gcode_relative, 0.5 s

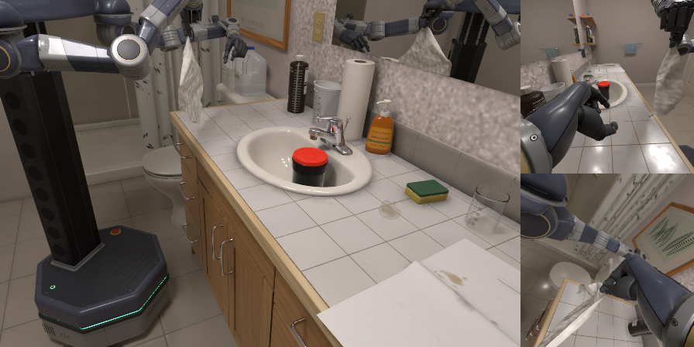R 316 281 1147, -15 21 -97, -55 79 26, 0, tips 7 46 124, 19 41 122, 6 46 64, -10 42 58, -22 41 52. L 362 534 1018, -5 -70 -71, -82 44 -37, 20, tips 15 -22 124, 16 -71 126, 6 -44 74, -10 -40 66, -22 -39 60. Camera 967 -859 1324, -27 83 -49, 94 33 3

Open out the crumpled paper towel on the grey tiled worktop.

T1 G91 G1 X27.0 Y-5.6 Z1.7 A0.1 B-0.1 C-7.1 S0.1
T2 G91 G1 X15.3 Y-16.2 Z0.8 A-4.9 B0.6 C7.6 S19.8
